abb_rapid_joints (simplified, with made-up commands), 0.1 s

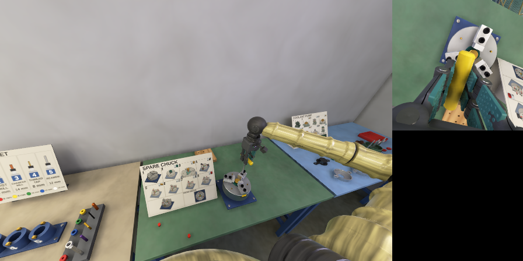R joints 137 94 43 125 87 91 -145, 507 -516 265, 0 0 -100, 4 100 0, 20. Torso joints 787. Base. Camera 132 -37 833, 76 -33 -57, -40 -92 0
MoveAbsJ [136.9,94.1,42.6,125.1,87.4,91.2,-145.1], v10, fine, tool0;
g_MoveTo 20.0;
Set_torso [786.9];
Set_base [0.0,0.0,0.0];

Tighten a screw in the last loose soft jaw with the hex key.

MoveAbsJ [136.9,94.3,42.7,125.2,87.3,91.2,-145.1], v10, fine, tool0;
g_MoveTo 0.0;
Set_base [-0.1,0.0,0.0];
